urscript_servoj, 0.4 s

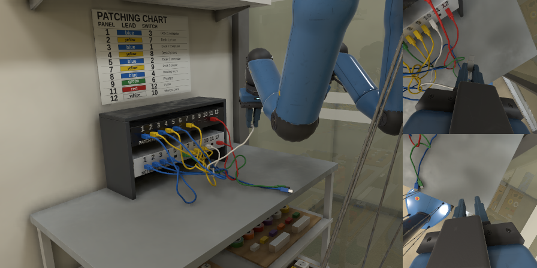R joints 33 -7 136 17 -111 -61, 386 -341 220, 39 8 -92, 57 -81 17, 24. L joints -41 19 100 0 -97 -1, 481 -136 205, 28 -25 -93, -67 -75 -1, 14. Torso joints 755. Base. Camera -139 761 437, 67 -70 -24, -73 -69 -4
servoj([0.5762, -0.1272, 2.3756, 0.2994, -1.9327, -1.0711]) # right
rq_move(191) # right
servoj([-0.7210, 0.3370, 1.7457, -0.0017, -1.6963, -0.0100]) # left
rq_move(218) # left
set_torso([0.755])
set_base([0.000, 0.000, 0.0000])

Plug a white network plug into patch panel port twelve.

servoj([0.5760, -0.1282, 2.3776, 0.2995, -1.9331, -1.0708]) # right
servoj([-0.7745, 0.4704, 1.5741, -0.2029, -1.6448, 0.4208]) # left
rq_move(255) # left
set_base([0.000, 0.000, -0.0002])
